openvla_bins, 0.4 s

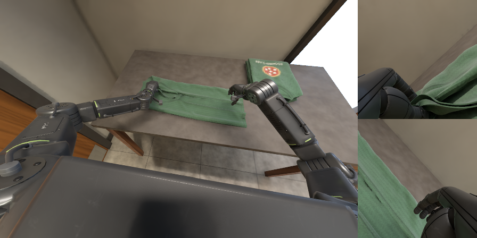R 271 -107 611, 0 42 91, -2 -91 42, 50, tips 13 8 105, 17 70 106, 4 71 105, -10 71 102, -24 73 92. L -132 -188 746, 9 -5 99, -14 99 6, 0, tips 11 -31 106, 14 -43 106, 4 -43 106, -11 -39 102, -23 -40 92. Base. Camera 587, 0 -50 -86

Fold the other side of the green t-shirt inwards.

128 128 128 128 128 128 160 128 128 128 128 128 128 128 128 128 128 128 128 128 128 128 124 123 110 129 128 128 0 128 128 128 128 128 128 128 128 128 128 128 128 128 128 128 128 128 128
